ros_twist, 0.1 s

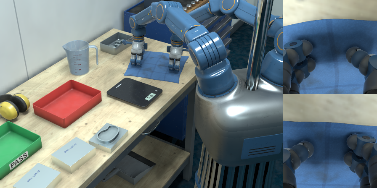R 526 139 22, 1 0 -100, -88 47 -1, 43, tips 0 -34 116, 16 32 117, -15 32 117. L 621 314 22, 1 0 -100, 88 -48 1, 44, tips 0 34 116, 15 -33 117, -15 -33 117. Camera -1267 688 1093, 81 -17 -56, -21 -98 -1

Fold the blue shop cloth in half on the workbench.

right_twist: {linear: {x: -0.004, y: -0.004, z: 0.016}, angular: {x: 0.00, y: 0.00, z: 0.00}}
right_gripper: {position: 0.037}
right_thumb: {thumb_x: 0.000, thumb_y: 0.020, thumb_z: -0.010}
right_index: {index_x: 0.000, index_y: -0.030, index_z: -0.009}
right_middle: {middle_x: 0.000, middle_y: -0.020, middle_z: -0.008}
left_twist: {linear: {x: 0.001, y: -0.002, z: 0.008}, angular: {x: 0.00, y: 0.00, z: 0.00}}
left_gripper: {position: 0.036}
left_thumb: {thumb_x: 0.000, thumb_y: -0.020, thumb_z: 0.000}
left_index: {index_x: 0.000, index_y: 0.020, index_z: 0.000}
left_middle: {middle_x: 0.000, middle_y: 0.020, middle_z: 0.000}
